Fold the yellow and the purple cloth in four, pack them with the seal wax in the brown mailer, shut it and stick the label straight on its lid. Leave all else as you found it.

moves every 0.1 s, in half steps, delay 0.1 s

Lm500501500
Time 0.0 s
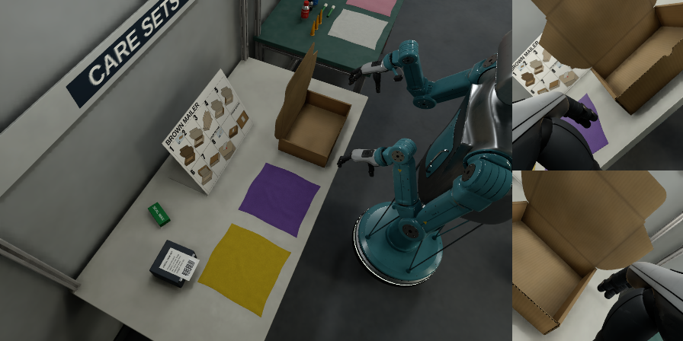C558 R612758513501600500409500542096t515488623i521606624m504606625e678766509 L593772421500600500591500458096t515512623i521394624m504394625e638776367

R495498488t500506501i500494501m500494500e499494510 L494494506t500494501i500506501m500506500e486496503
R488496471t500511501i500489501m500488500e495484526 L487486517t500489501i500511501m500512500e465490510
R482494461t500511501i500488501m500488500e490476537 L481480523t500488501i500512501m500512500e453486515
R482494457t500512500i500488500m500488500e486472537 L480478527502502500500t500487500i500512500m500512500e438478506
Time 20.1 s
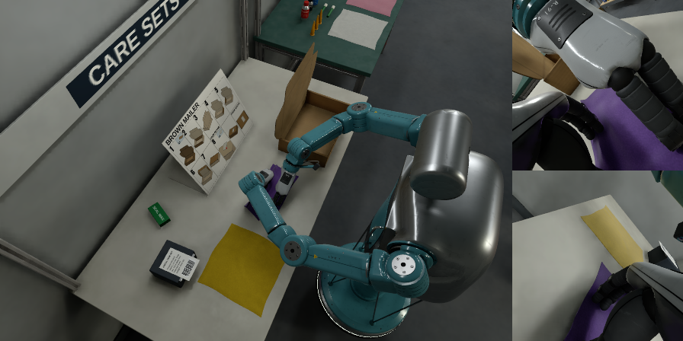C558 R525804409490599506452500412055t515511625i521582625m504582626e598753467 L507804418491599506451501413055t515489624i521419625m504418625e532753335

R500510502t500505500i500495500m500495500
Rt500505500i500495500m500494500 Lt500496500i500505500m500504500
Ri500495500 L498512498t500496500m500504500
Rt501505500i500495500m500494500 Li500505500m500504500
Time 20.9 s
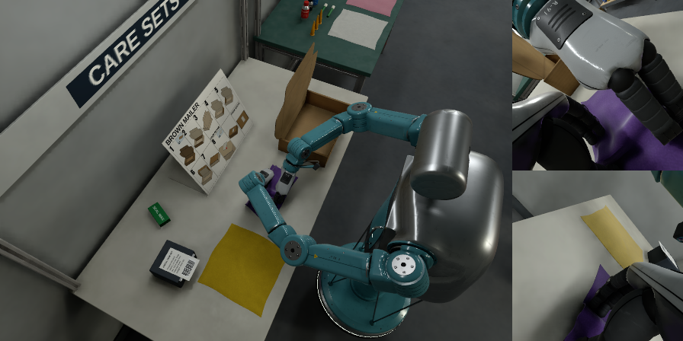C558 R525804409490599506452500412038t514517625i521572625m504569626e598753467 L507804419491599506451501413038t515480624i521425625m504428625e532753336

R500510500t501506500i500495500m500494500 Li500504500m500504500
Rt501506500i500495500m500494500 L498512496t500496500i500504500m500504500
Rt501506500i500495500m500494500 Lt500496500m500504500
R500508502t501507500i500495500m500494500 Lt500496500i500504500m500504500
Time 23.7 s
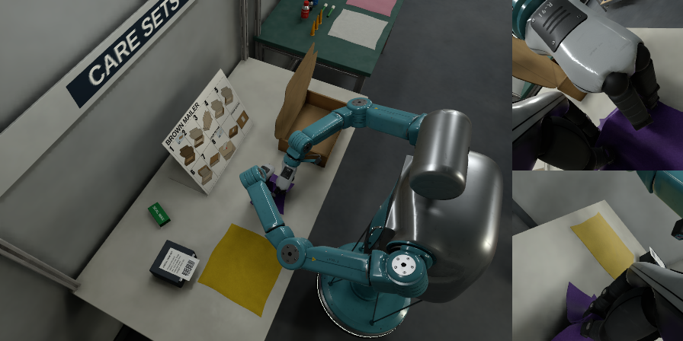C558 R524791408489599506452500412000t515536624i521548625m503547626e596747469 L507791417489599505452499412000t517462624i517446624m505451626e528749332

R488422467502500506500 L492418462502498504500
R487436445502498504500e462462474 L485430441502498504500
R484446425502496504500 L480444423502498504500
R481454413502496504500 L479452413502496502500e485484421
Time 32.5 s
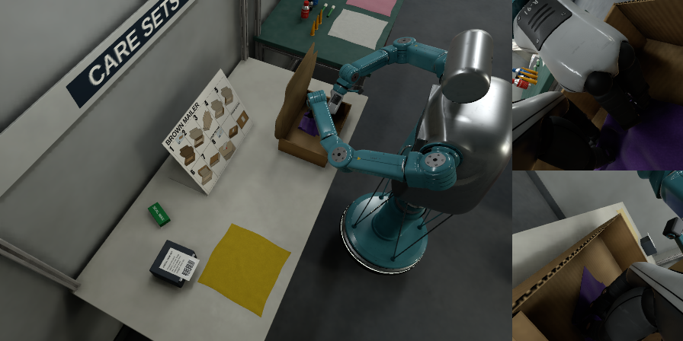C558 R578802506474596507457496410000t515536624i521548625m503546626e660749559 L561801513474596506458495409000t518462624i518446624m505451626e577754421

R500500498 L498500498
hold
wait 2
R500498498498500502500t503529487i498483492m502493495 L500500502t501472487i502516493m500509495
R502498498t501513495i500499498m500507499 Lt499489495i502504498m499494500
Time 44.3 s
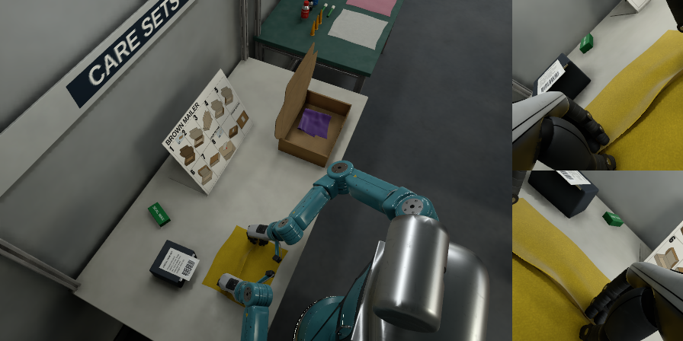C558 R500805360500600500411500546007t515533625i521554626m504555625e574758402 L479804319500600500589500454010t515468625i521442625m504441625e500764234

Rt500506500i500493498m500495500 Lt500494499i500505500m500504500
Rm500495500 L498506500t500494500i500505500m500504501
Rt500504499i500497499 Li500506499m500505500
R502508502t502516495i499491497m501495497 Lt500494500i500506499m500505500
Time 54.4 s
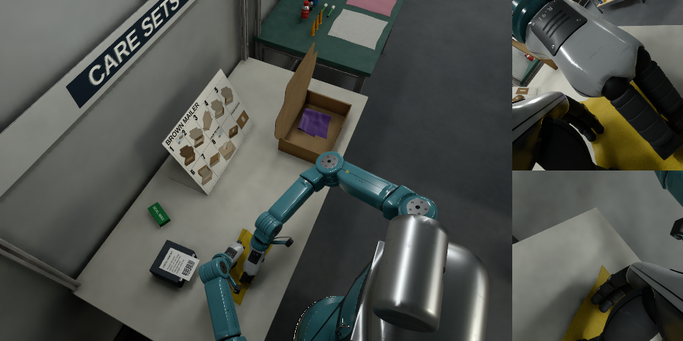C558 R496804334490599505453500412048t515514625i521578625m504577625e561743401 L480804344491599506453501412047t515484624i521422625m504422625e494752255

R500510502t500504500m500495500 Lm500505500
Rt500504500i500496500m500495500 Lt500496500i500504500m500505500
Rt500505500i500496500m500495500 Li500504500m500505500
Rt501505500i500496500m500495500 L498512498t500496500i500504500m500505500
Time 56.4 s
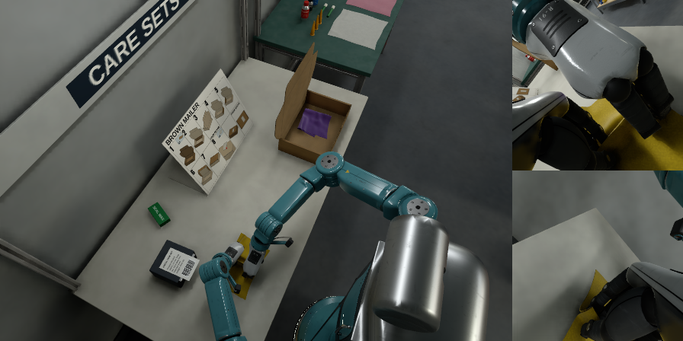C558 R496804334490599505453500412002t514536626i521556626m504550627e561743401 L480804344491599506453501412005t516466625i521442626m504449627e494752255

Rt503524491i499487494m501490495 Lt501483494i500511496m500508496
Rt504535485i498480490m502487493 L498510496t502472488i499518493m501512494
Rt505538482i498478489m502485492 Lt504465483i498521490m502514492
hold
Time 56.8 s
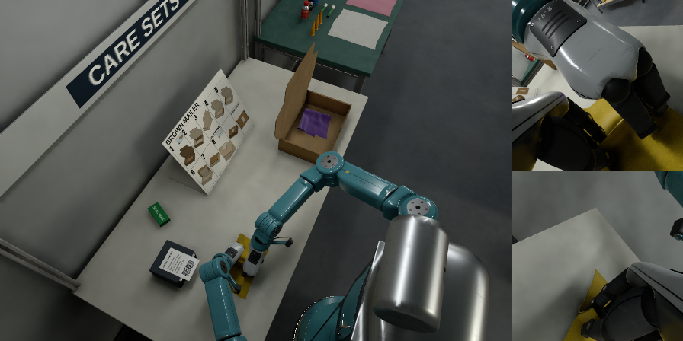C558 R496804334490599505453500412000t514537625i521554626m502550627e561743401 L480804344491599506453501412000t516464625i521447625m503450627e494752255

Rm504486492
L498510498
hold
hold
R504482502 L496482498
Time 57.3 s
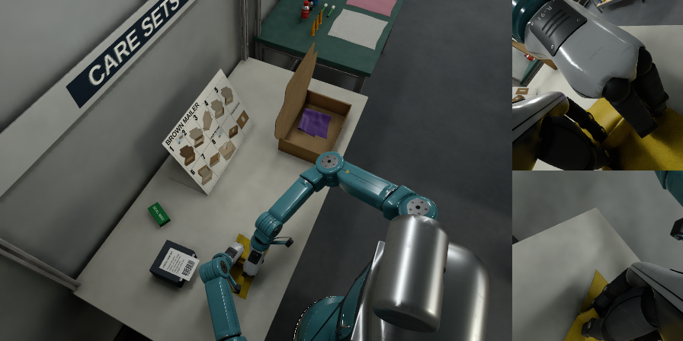C558 R496804334490599505453500412000t514537625i520554626m503551627e561743401 L480804344490599506453501412000t517463625i522447625m502451626e494752255

R506452502 L496454496
R506424502500500502500m502484491 L498426498500498502500
R506412500502500502500 L500414498500498504500m503512493
R500410494502500504500 L498408494502500506500
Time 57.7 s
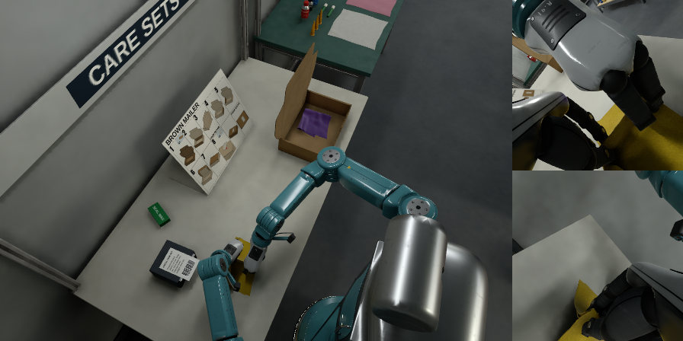C558 R497793335489599506453500412000t514537625i520553625m504552628e562738403 L480793343490599505453500412000t517462625i523447625m502452626e492748254

R491412486502500504500e484448497 L493408484502500506500
R482420467502498504500 L484418463502498506500
R473432445502498504500 L475432443502496504500
R464448428502498504500 L464448426502496502500e488474433
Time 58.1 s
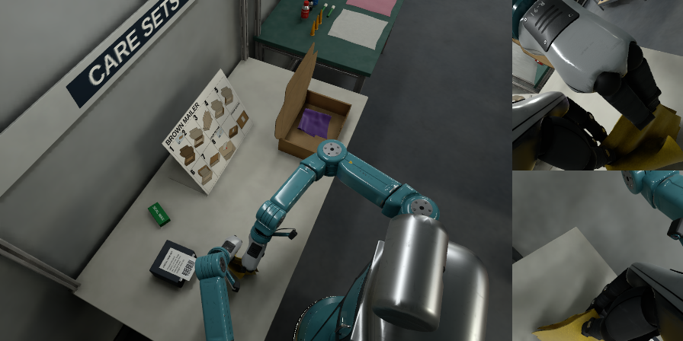C558 R494775330486599508453500411000t514537625i520553625m505552628e558728403 L477775338485599507454499411000t518462625i523447625m504452626e488740249

R457456418502496504500 L455458416502496502500e492476426
R457458416502496504500 L453458415502496504500
R459458416502496504500 L455456414
R461460418502496504500 L457456416500496502500
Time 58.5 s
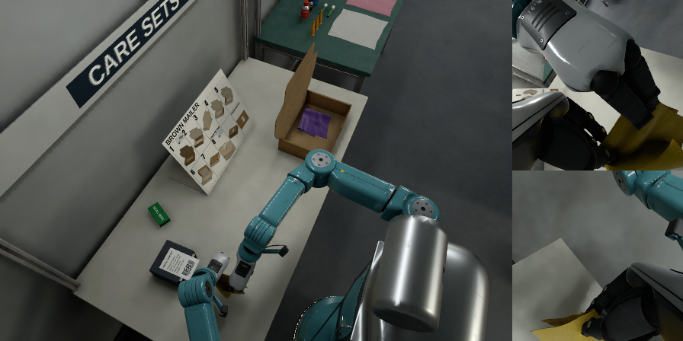C558 R485765313484598509456501410000t514537625i520553625m505552628e547723389 L468766320483598508457500410000t518462625i523447625m504452626e487736234

R462464424500496504500 L461460420500496502500
R475476451 L475476449500498502500
R491492482 L491490482
R498500502500500502500
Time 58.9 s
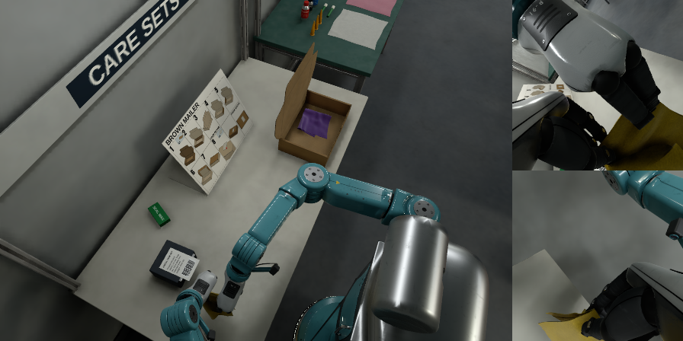C558 R479759300482598509458501409000t514537625i520553625m505552628e539719375 L462759307481598509458500409000t518462625i523447625m504452626e488732223

hold
R500502500
hold
hold
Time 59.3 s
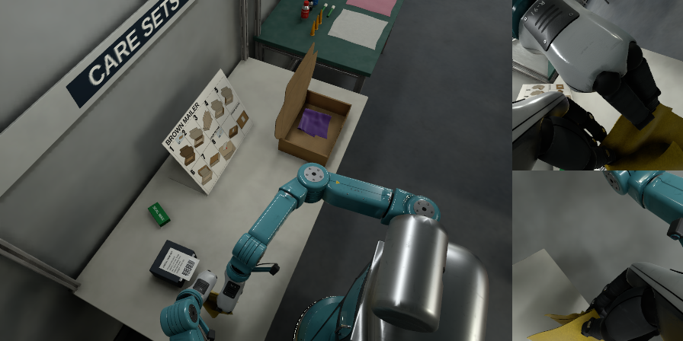C558 R479759300481598509458501409000t514537625i520553625m505552628e539719374 L462759307481598508458500409000t518462625i523447625m504452626e488732223

R500502500
hold
R500502500
hold
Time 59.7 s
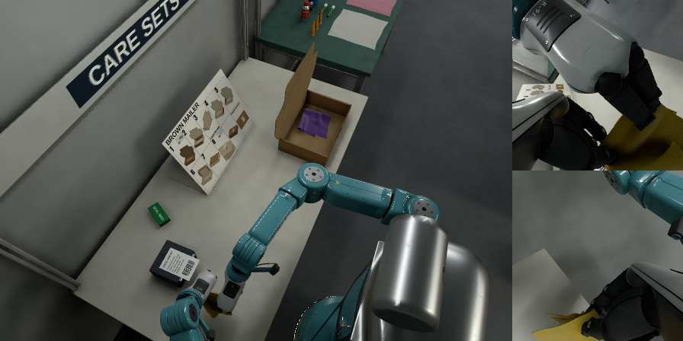C558 R479759300481598509458501409000t514537625i520553625m505552628e539719374 L462759307481598508458500409000t518462625i523447625m504452626e488732223

hold
hold
hold
hold
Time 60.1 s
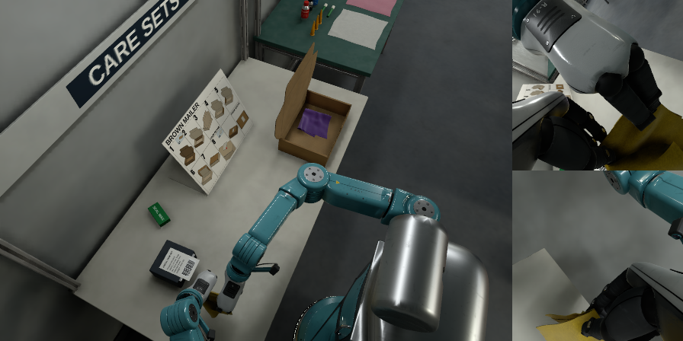C558 R479759300481598509458501409000t514537625i520553625m505552628e539719375 L462759307481598508458500409000t518462625i523447625m504452626e488732223

hold
hold
hold
hold
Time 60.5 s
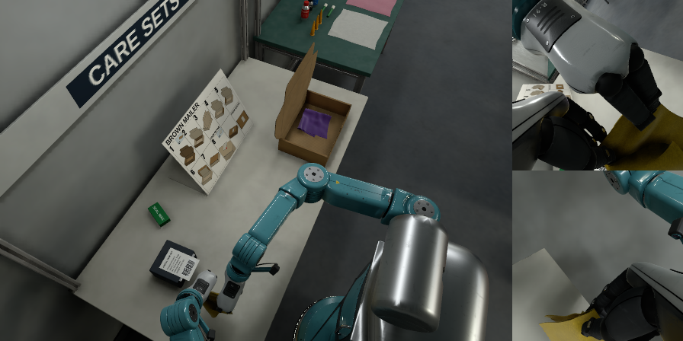C558 R479760300481598509458501409000t514537625i520553625m505552628e539719375 L462759307481598508458500409000t518462625i523447625m504452626e488732223

hold
hold
hold
hold
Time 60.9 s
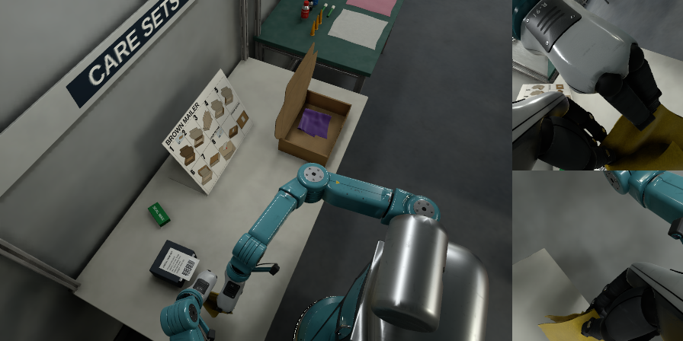C558 R479760300481598509458501409000t514537625i520553625m505552628e539719375 L462759307481598508458500409000t518462625i523447625m504452626e488732223

hold
hold
hold
hold
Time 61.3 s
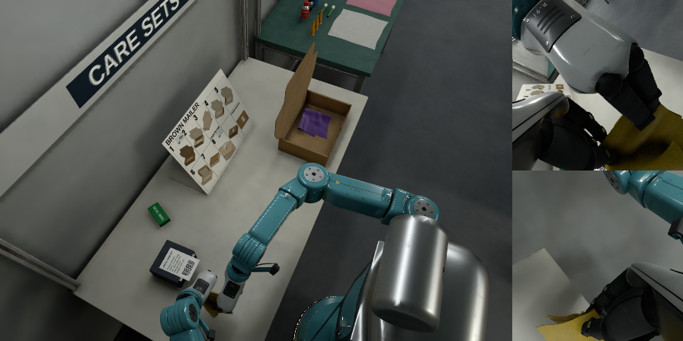C558 R479760300481598509458501409000t514537625i520553625m505552628e539719375 L462759307481598508458500409000t518462625i523447625m504452626e488732223

hold
hold
hold
hold
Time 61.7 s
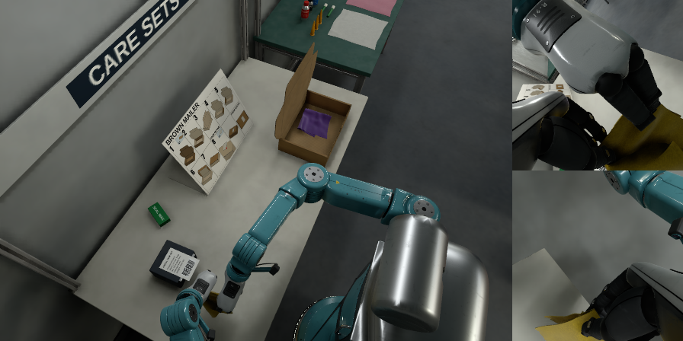C558 R479760300481598509458501409000t514537625i520553625m505552628e539719375 L462759307481598508458500409000t518462625i523447625m504452626e488732223

B500498500
B500493500
B499485500
B499478500
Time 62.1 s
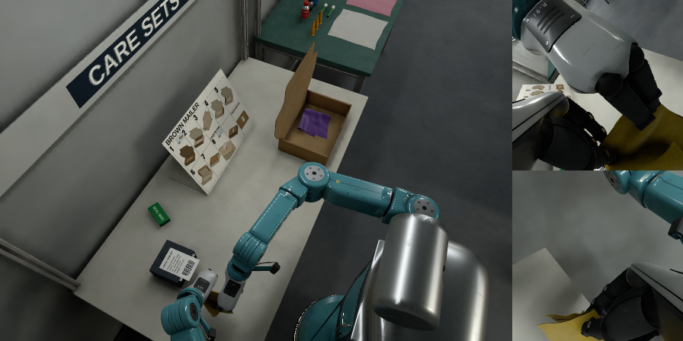C558 R480760302481598510458501409000t514537625i520553625m505552628e540719376 L462759309481598508458500409000t518462625i523447625m504452626e488732224

B499471500
B499464499
B498458499
B498453500
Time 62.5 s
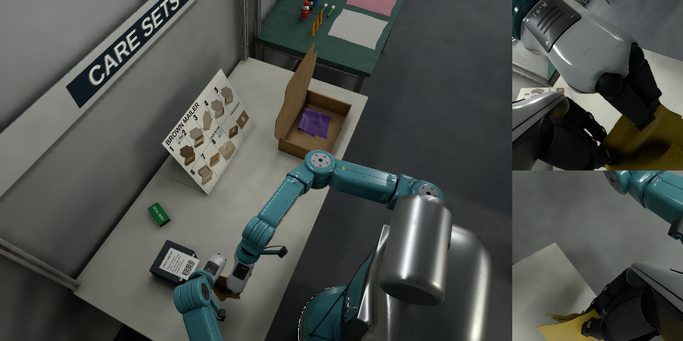C558 R486760314481598510458501409000t514537625i520553625m505552628e545719387 L469759321481598509458500409000t518462625i523447625m504452626e494732235

B498448500
B498443499
B497439499
B497435499
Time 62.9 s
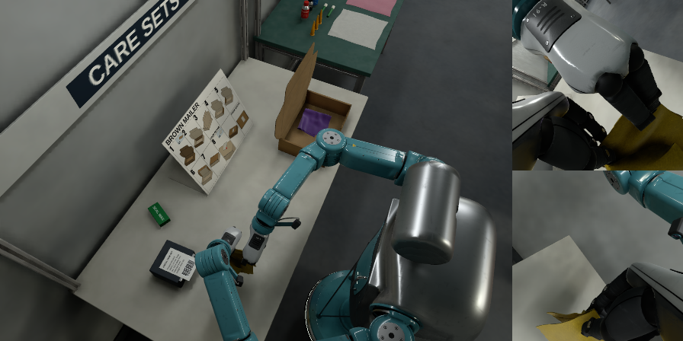C558 R497760336481598510457501410000t514537625i520553625m505552628e556719407 L479759343481598508458500409000t518462625i523447625m504452626e504732255

B497433500
B498431500
B498430499
B497429499
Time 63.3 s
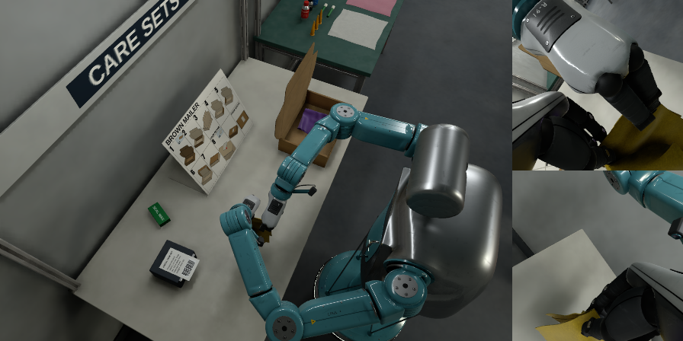C558 R510760363481598510457501410000t514537625i520553625m505552628e569719433 L493759370481598508458500409000t518462625i523447625m504452626e517732282

L500500500 B497429499
B497430499
B497432499
B497434500
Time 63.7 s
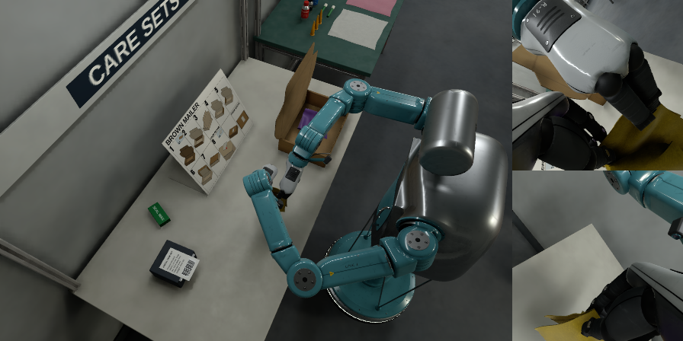C558 R525760391481598509457501410000t514537625i520553625m505552628e584719461 L508759398481598508458500409000t518462625i523447625m504452626e531732310

B498437500
B498441499
B498446499
B498451499
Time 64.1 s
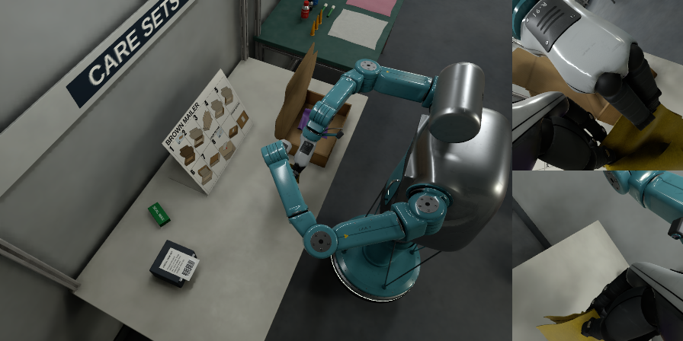C558 R537760416481598509457500410000t514537625i520553625m505552628e597719486 L520759423481598508458500409000t518462625i523447625m504452626e544732335

B498456500
B498462500
B499468500
B499475500
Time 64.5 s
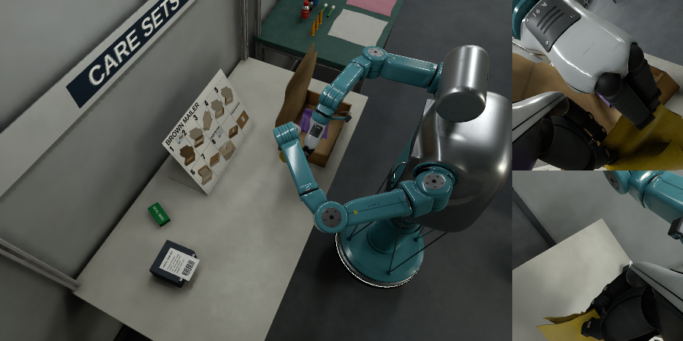C558 R546759432481598509457500410000t514537625i520553625m505552628e606719504 L529759439481598508458500409000t518462625i523447625m504452626e553732353

B499482500
B500489499
hold
hold
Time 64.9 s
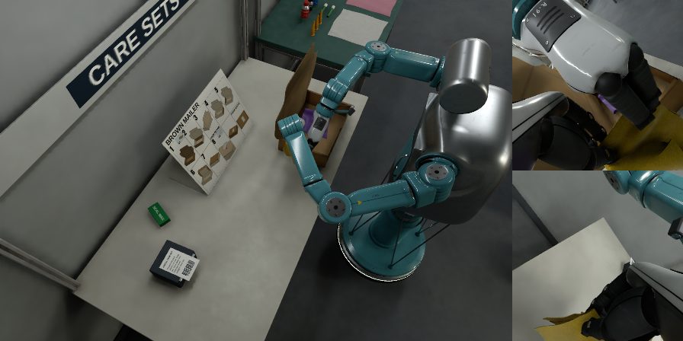C558 R549759438481598509457500410000t514537625i520553625m505552628e610719512 L532759446481598508457500410000t518462625i523447625m504452626e557732361

hold
hold
hold
hold
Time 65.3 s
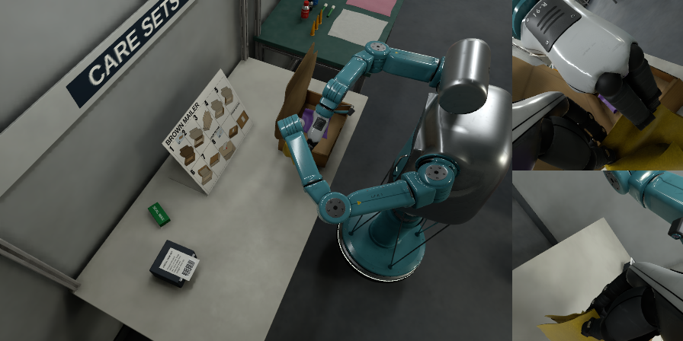C558 R549759438481598510457501410000t514537625i520553625m505552628e610719512 L532759445481598509457500410000t518462625i523447625m504452626e556732361

hold
hold
R502502506 L502502506
R512516533500500502500 L512516531500500502500
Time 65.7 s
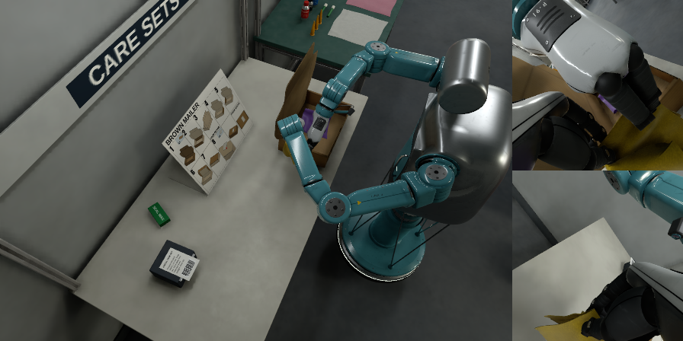C558 R549760438481598510457501410000t514537625i520553625m505552628e610719512 L532759446481598509457500410000t518462625i523447625m504452626e556732361

R524530565502500504500 L524532563502500504500
R529534583502500504500 L531540580502500506500
R527534581500500504500 L531540580502500506500
R526538573500500504500 L530542572502500504500
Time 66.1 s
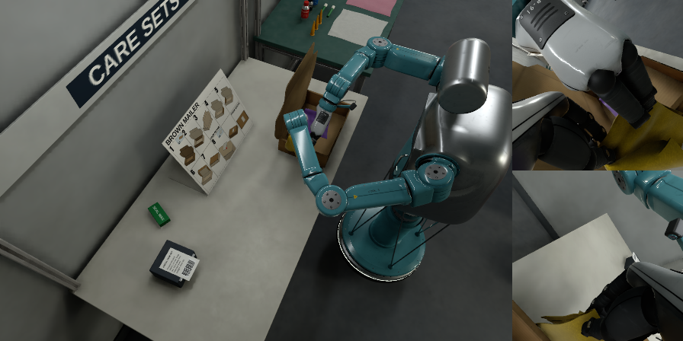C558 R553765452479597511456500410000t514537625i520553625m505552628e615723523 L536765459479597509457499410000t518462625i523447625m504452626e556735368

R526546567502500504500e543520556 L526548565504500504500
R521558555 L521558555
R516568543 L517566545500500502500
R514570535498500500500 L514570537498500502500
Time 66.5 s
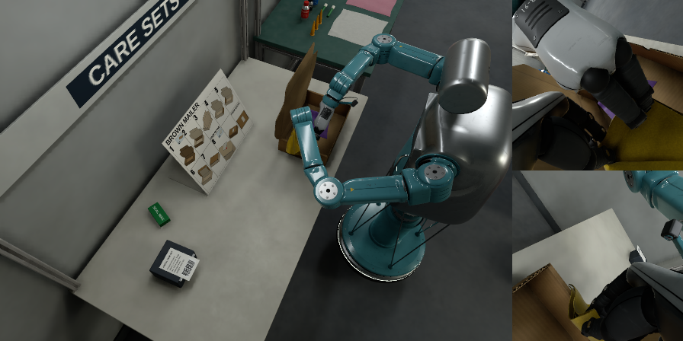C558 R558776465476596511457500410000t514537625i520553625m505552628e624728535 L541776472477597511457500410000t518462625i523447625m504452626e557741378

R516570535494500502500 L514570537494500504500e510520535
R520566539488500507500 L518568541488500507500
R522562543482500509500 L523562545482500509500
R523556545478500509500 L523554547481500511500
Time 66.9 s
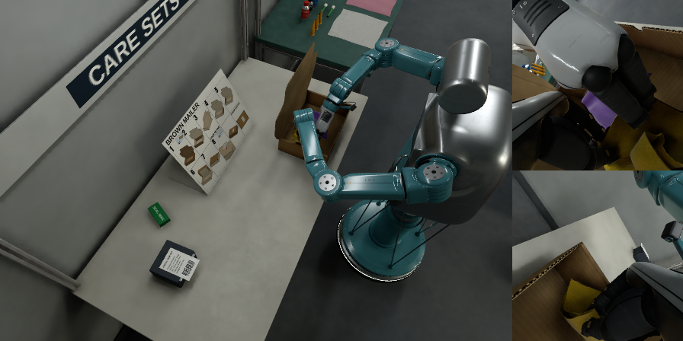C558 R562791472473596505457493410000t514538625i520553625m505552628e632737540 L545791480474596505457493410000t518462625i523447625m504452626e559745386

R525548545478500509500 L523546545481500511500
R525536545482500509500 L522536543480500509500
R522526541484500507500 L520526541484500509500
R513516525490500505500 L511514525
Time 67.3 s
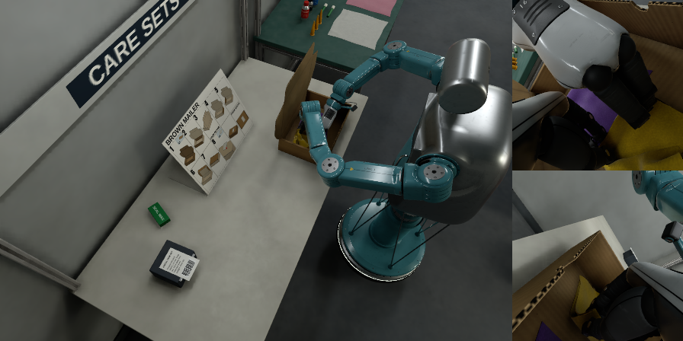C558 R567800481467594492458477412000t514538625i520553626m505552628e646745547 L550800489467594491458477412000t518462625i523447625m504452626e563746402

Re510498505 L504506508498500502500
hold
hold
hold
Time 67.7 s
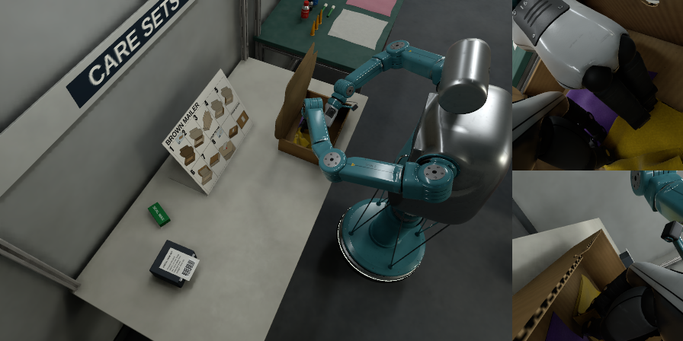C558 R568801483466593489458474413000t514538625i520553626m505552628e650746549 L551801491465593489459474413000t518462625i523447625m504452626e566745407

hold
hold
R500498500 L498502500
hold
hold
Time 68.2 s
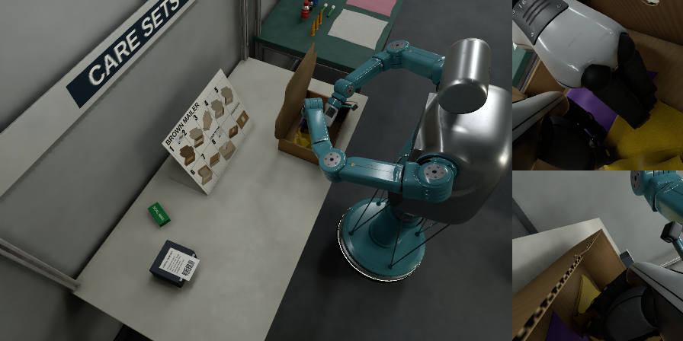C558 R568801483466593489458474413000t514538625i520553626m505552628e650746549 L550801491465593489459474413000t518462625i523447625m504452626e565745407

hold
Rt504532485i499482491m500486492 L498500500t501471486i497516492m501509494
Rt502513494i500497497m499502497 L498498500t499488495i498502498m500495499
Rt501491499i500515500m499514498 L498496500t497510499i499485500m500479501
R500500500t500482500i499516500m500518498 Lt497518500i501482501m500478500
Rt501478500i499519500m500518498 L498498500t497522501i500479501m500482499
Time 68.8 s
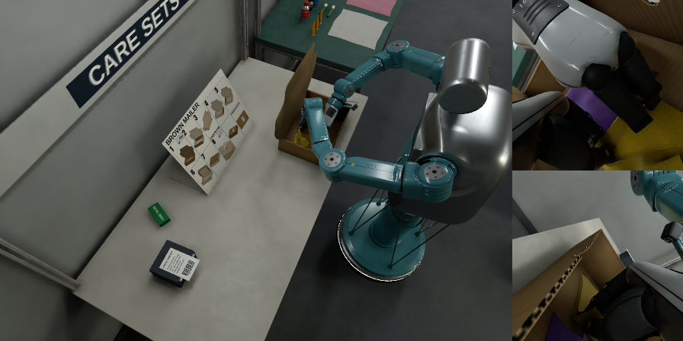C558 R568801483466593489458474413003t515539624i522557625m504557626e650746549 L550801491465593489459474413001t517461623i521444624m504445626e565745407

Rt500487500i500510500m500510499 L498496500498500498500t499513501i500490501m500491499
R498496502t500496500i500504500 L500494502t500504500i500497500
R500492504 L500488504m500499500
R502478506 L502476506
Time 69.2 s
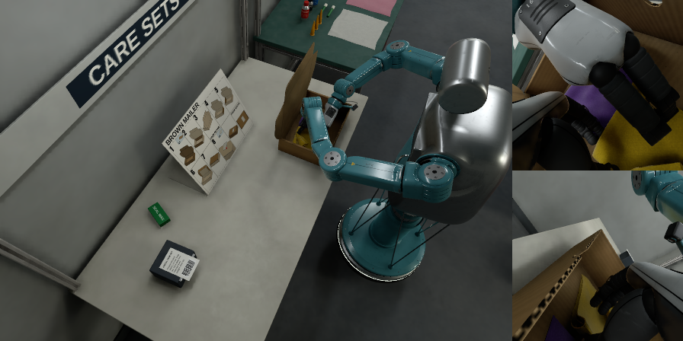C558 R567801483466593489458474413039t515520624i521574625m504574625e650746549 L550800491466593488459474413039t515481624i521426626m504427625e566745407

R505464510 L504462506
R509450514504500500500 L506452500504500498500
R515442515510500497500 L503444490510498497500
R521434517516500493500 L500436472516498493500e473484447
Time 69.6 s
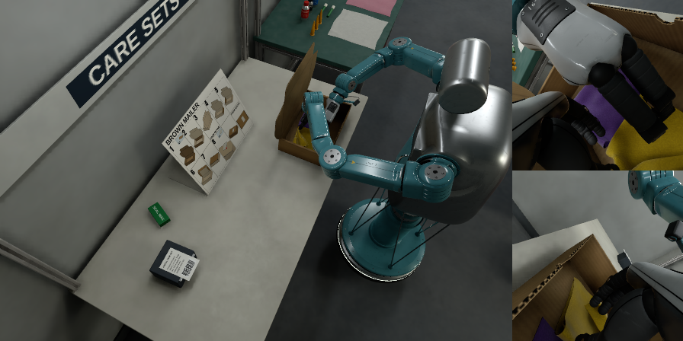C558 R569794485466593490458475413038t515520625i521573625m504574625e651742551 L551793492467594489459475413038t515480624i521426625m504427625e564742407

R525430519517504489500 L500434458518496491500e470488430
R525440519513516487500 L499442450519484489500e474496423
R521454515507530488500 L503454448515470489500
R515470511499544490500 L503468448511454489500
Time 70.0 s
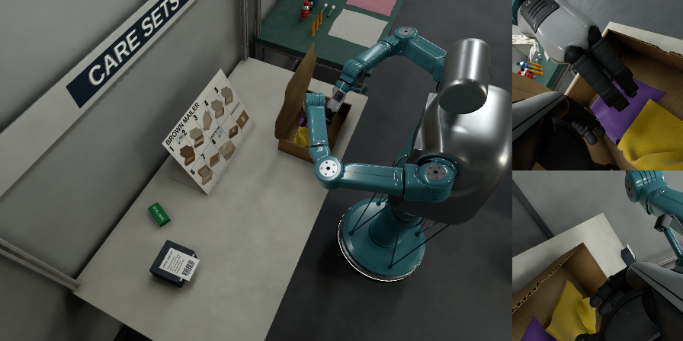C558 R574780490472596502453488413038t515520625i521573625m504574625e653732554 L551780484472596499463489408038t515480624i521426625m504427625e559740394

R511482509494556492500 L503480446509442489500
R509488510490562493500 L503486446507436490500
R506488508490564493500 L505486446507434490500
R506486508489566491500e488500495 L507486446507434490500
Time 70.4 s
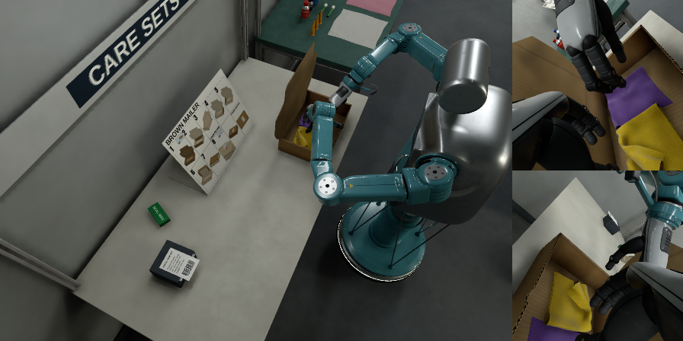C558 R577775492480598508423489437038t515520625i521573625m504574625e655731555 L552775473479598498500498400038t515480624i521426625m504427625e557741380

R507486510489566491500 L507486444507436490500
R507484510490564493500 L507484444507436490500
R507486510490564493500 L507486446505434490500
R507486510490564493500 L507486446505434490500
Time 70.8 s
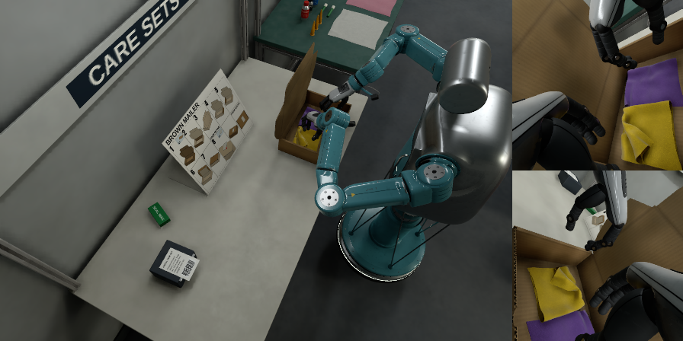C558 R579772494490599508402491480038t515520625i521573625m504574625e652731554 L554771461488599496546502411038t515480624i521426625m504427625e558743372

R507486510490564493500 L507486444507434490500
R509486510491562490500e459492480 L505488442507434490500
R507486510492558492500e461488480 L505488446506440492500e498492492
R504492506496538494500 L504494466502462494500e496486496
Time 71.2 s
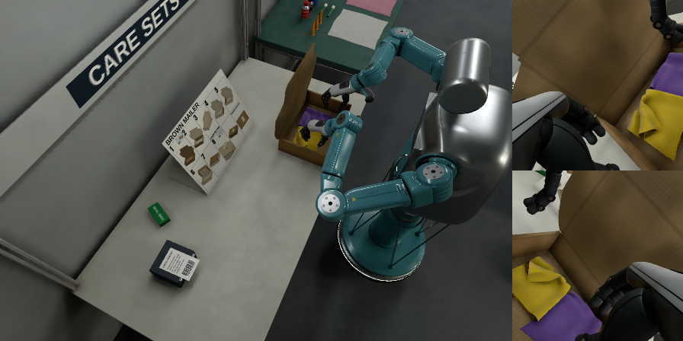C558 R580769496498600503404497527038t515520625i521573625m504574625e645731550 L555768449497600498583501444038t515480624i521426625m504427625e559744368

hold
L500500500
R500500500500500500500
R500500500 L500500500500500500500
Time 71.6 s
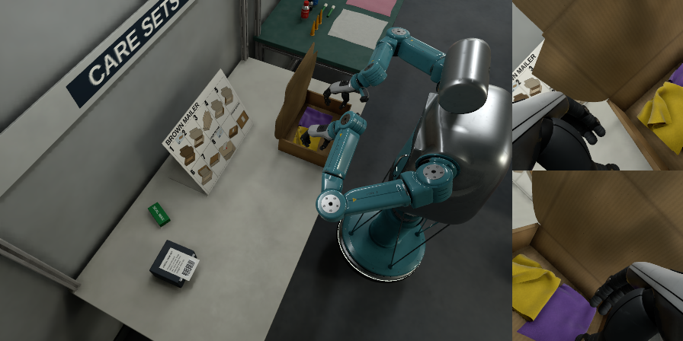C558 R581768496501600501410500543038t515520625i521573625m504574625e641730548 L556767445500600499591500458038t515480624i521426625m504427625e558743368

hold
L500502504500504500500t500503500i500497500m500497500
L501510520498526502500t500508500i500492500m500492500
L502522536496550504500i500493500
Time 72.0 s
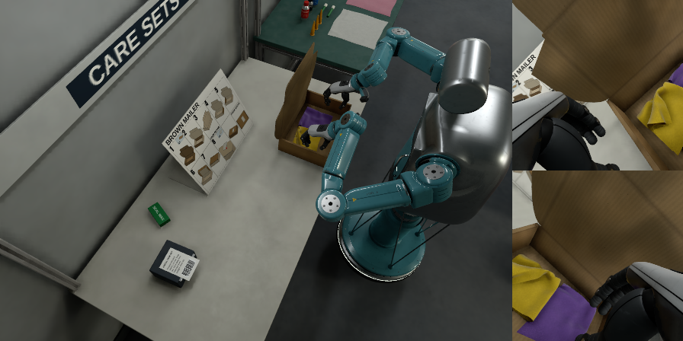C558 R581768496500600501410500543038t515520625i521573625m504574625e641730548 L556767445500600499590500457039t515480624i521426625m504426625e558743368

L502526544494564506500
L502526544496566506500
L502524544496566506500
L502526544496566504500
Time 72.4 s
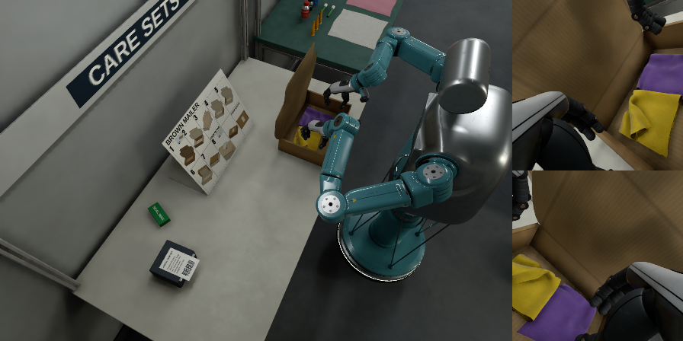C558 R581768496500600501410500543038t515520625i521573625m504574625e641730548 L556772453495600497566500425053t515487624i521419625m504419625e558744367

L502526544496566504500
L502524544498564506500
L502524544498564506500
L502528544496560504500
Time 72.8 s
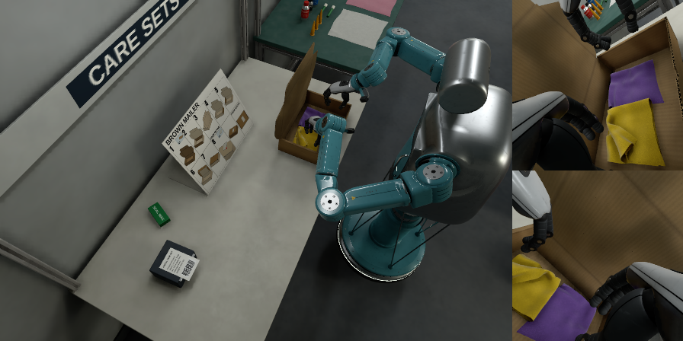C558 R581768496500600501410500543038t515520625i521573625m504574625e641730548 L557778462490599497523499403053t515488624i521419625m504419625e558744370

L500536538496548504500e498500532
L498546528498532504500
L495556522500516502500
L495562518
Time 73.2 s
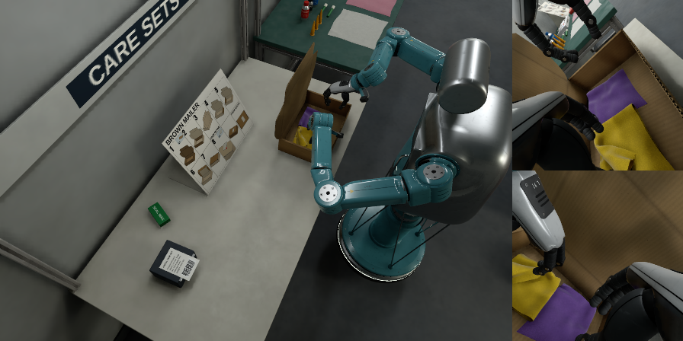C558 R581768497500600501410500543038t515520625i521573625m504574625e641730549 L556785470486599498488497401053t515488624i521419625m504419625e558745376

L495556512
L496544508
L496536504
L498530500
